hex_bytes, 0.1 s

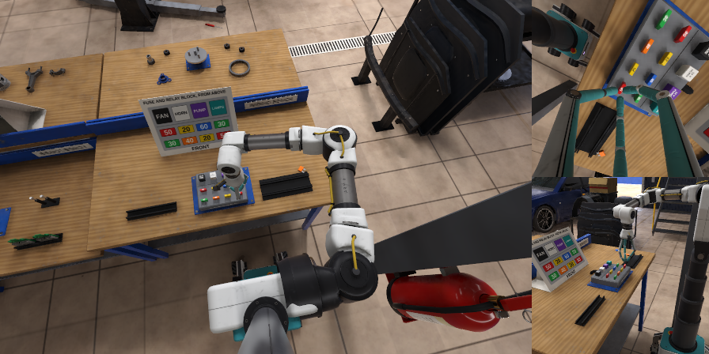R -126 1023 389, -1 100 1, -20 -1 98, 11, tips 0 -12 199, 11 6 200, -11 6 200. Base. Camera 1136, 0 91 41, 100 0 0

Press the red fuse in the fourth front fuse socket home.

8B28587847067F1800C808007B58018428228007CB822800800800800
